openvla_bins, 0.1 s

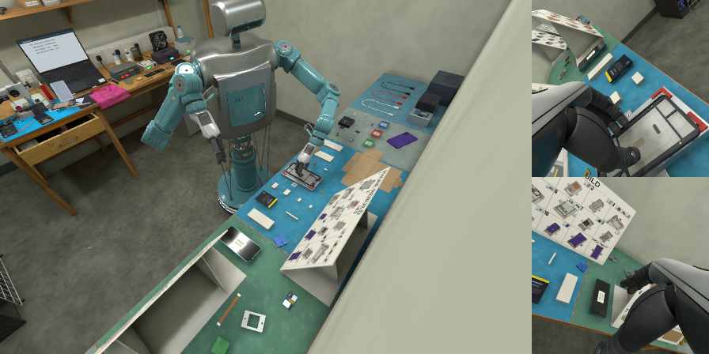R -173 -95 838, 2 68 73, 49 63 -60, 96, tips 15 -12 123, 21 106 124, 4 106 125. L 169 -31 1107, 2 67 74, 63 -58 51, 31, tips 15 -24 124, 21 -71 126, 4 -70 125. Base. Camera 846, -2 -68 -73

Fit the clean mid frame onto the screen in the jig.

128 128 128 128 128 128 255 128 128 128 128 128 128 128 128 128 130 125 126 128 128 128 83 128 128 128 128 128 128 128 128 128 128 128 128
